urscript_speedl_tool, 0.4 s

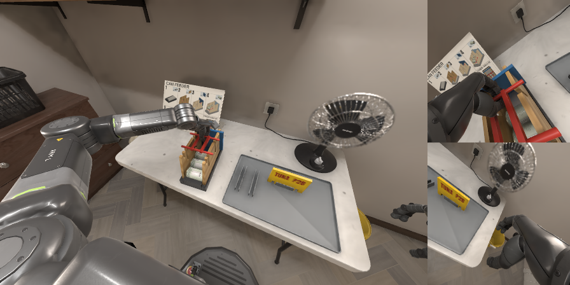R 472 412 85, 0 100 0, 41 0 91, 68, tips 15 5 125, 24 88 125, 7 88 126, -10 40 66, -22 39 60. L -51 476 492, 0 100 0, -33 0 -95, 0, tips 15 -40 123, 23 -53 124, 6 -53 124, -10 -40 65, -21 -39 59. Base. Head 20 43. Camera 645, -1 71 70, 100 1 0

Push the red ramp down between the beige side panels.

speedl(in_tool([0.000, 0.000, 0.000, 0.00, 0.00, 0.00]), a=5) # right
rq_move(74) # right
set_thumb([0.000, 0.000, 0.000]) # right
set_index([0.000, 0.000, 0.000]) # right
set_middle([0.000, 0.000, 0.000]) # right
set_ring([0.000, 0.000, 0.000]) # right
set_little([0.000, 0.000, 0.000]) # right
speedl(in_tool([0.000, 0.020, -0.004, -0.01, -0.02, -0.01]), a=5) # left
rq_move(250) # left
set_thumb([0.000, 0.004, 0.005]) # left
set_index([0.001, -0.005, 0.003]) # left
set_middle([0.001, -0.006, 0.004]) # left
set_ring([0.000, 0.000, 0.000]) # left
set_little([0.000, 0.000, 0.000]) # left
set_base([0.000, 0.000, 0.000])
set_head([0.00, 0.00])
